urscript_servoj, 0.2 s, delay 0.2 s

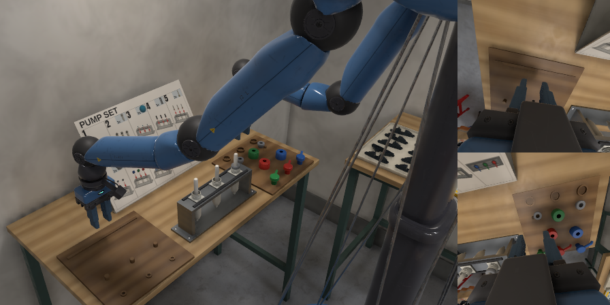R joints -9 15 82 0 -97 9, 523 -146 946, 0 0 -100, 0 -100 0, 39. L joints 20 32 44 0 -76 -20, 573 394 888, 0 0 -100, 0 -100 0, 30. Torso joints 845. Base. Camera -261 859 1710, 53 -64 -55, -76 -65 2
servoj([-0.1552, 0.2617, 1.4293, 0.0029, -1.6945, 0.1565]) # right
rq_move(150) # right
servoj([0.3488, 0.5603, 0.7739, 0.0026, -1.3331, -0.3535]) # left
rq_move(175) # left
set_torso([0.845])
set_base([0.000, 0.000, 0.0000])

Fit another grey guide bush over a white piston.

servoj([-0.1158, 0.3071, 1.1708, -0.0010, -1.4772, 0.1168]) # right
set_base([0.000, 0.000, -0.0002])
